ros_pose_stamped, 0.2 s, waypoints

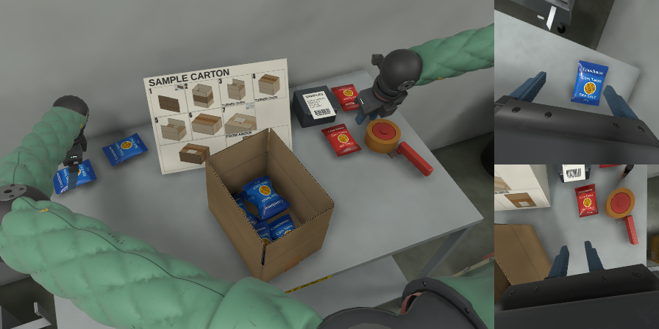R 661 -217 282, 26 0 -97, 0 -100 0, 31. L 935 552 107, -3 34 -94, 100 9 0, 110. Base. Camera 65 385 1110, 55 -25 -80, -39 -92 2
right_pose: {position: {x: 0.6613, y: -0.2168, z: 0.2816}, orientation: {x: 0.992, y: -0.002, z: 0.129, w: 0.001}}
right_gripper: {position: 0.0306}
left_pose: {position: {x: 0.9350, y: 0.5523, z: 0.1073}, orientation: {x: -0.664, y: -0.727, z: -0.119, w: 0.128}}
left_gripper: {position: 0.1098}
base: {forward: 0.0000, left: 0.0000, turn_left: 0.000}

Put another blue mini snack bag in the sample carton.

right_pose: {position: {x: 0.6611, y: -0.2169, z: 0.2817}, orientation: {x: 0.992, y: -0.002, z: 0.129, w: 0.001}}
left_pose: {position: {x: 0.9351, y: 0.5524, z: 0.1073}, orientation: {x: -0.664, y: -0.727, z: -0.119, w: 0.128}}
base: {forward: 0.0178, left: 0.0000, turn_left: 0.000}
